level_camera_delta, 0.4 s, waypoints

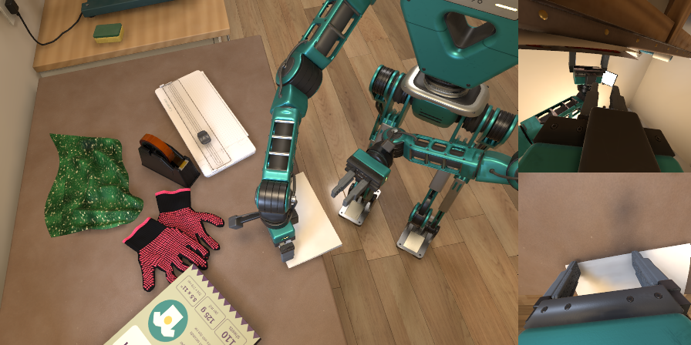R -34 887 363, 0 100 0, -36 0 93, 94. L 119 837 442, -71 -1 -71, 70 2 -71, 24. Camera 907, -8 85 52, 100 9 0

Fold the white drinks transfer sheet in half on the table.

R500501501499500500500 L503514489534499533551
